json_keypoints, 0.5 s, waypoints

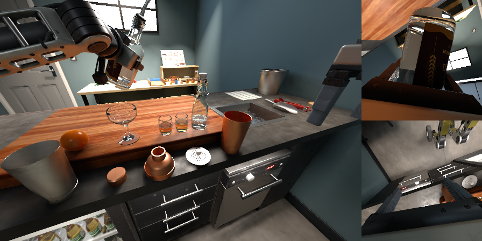R 280 -373 189, 0 0 -100, 0 100 0, 110. L 626 68 285, 96 -12 -25, 25 78 57, 91. Head -11 29. Camera 130 -18 295, 86 -17 -48, -20 -98 0
{"right": {"points": [279.7, -372.5, 309.0, 279.7, -437.6, 189.0, 279.7, -307.6, 188.9]}, "left": {"points": [510.5, 82.6, 314.1, 639.5, 111.7, 316.2, 612.3, 24.5, 252.9]}, "head": [-0.199, 0.498]}

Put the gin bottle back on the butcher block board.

{"right": {"points": [278.6, -372.7, 309.2, 278.7, -437.7, 189.2, 278.7, -307.7, 189.2]}, "left": {"points": [586.4, 153.0, 306.7, 708.3, 188.9, 276.7, 689.3, 89.5, 257.4]}}
